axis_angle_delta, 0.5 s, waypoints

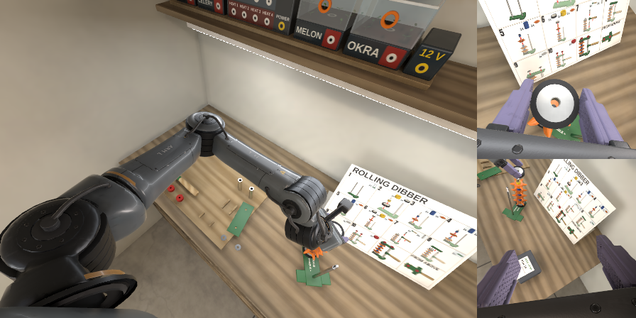R 542 -398 553, 30 66 -69, 94 -10 32, 94. L 541 75 254, 69 -16 -71, -23 -97 0, 56. Base. Camera 200 63 839, 32 52 -79, 85 -53 0

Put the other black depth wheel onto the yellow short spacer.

right position: 0.0 0.0 0.0
left position: 0.1 -0.2 -0.8; gripper: 4.4
base: 0.0 0.0 0.0
